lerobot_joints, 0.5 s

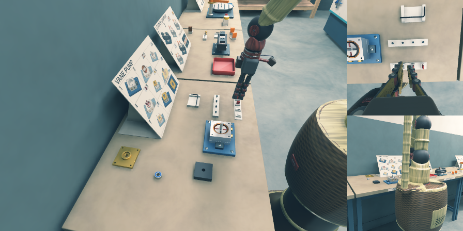R joints 35 1 36 112 7 27 -37, 403 -241 94, 9 0 -100, -8 -100 -1, 13. Torso joints 277. Camera 585 487 613, 11 -73 -67, -99 -11 -4
{"j1.pos": 35.0, "j2.pos": 1.1, "j3.pos": 36.2, "j4.pos": 111.9, "j5.pos": 7.1, "j6.pos": 26.7, "j7.pos": -36.8, "grip.pos": 10, "t1.pos": 277.1}

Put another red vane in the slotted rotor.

{"j1.pos": 39.1, "j2.pos": 4.3, "j3.pos": 38.3, "j4.pos": 109.7, "j5.pos": 8.6, "j6.pos": 22.8, "j7.pos": -42.0, "grip.pos": 10, "t1.pos": 277.2}
